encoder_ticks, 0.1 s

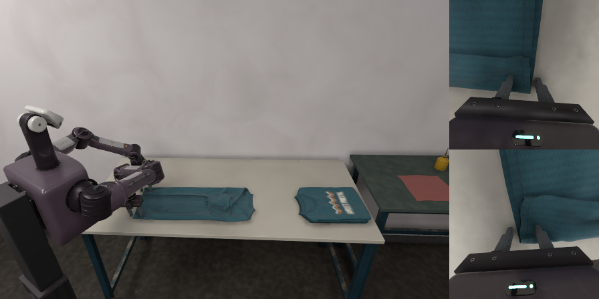R joints 80 -6 -112 78 -69 -10 145, 408 74 15, 8 -4 -100, 50 -86 8, 47. L joints 88 23 -124 63 -52 14 -13, 589 191 15, 4 -6 -100, -52 85 -7, 47. Torso joints 767. Base. Camera -318 -1042 1123, 71 50 -50, 56 -83 -3
2961,1983,773,2939,1258,1929,3697,47,3046,2306,633,2767,1451,2203,1903,47,767,0,0,2048

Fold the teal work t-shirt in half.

2959,1981,770,2936,1259,1927,3697,24,3042,2305,633,2764,1454,2204,1902,24,766,0,0,2048
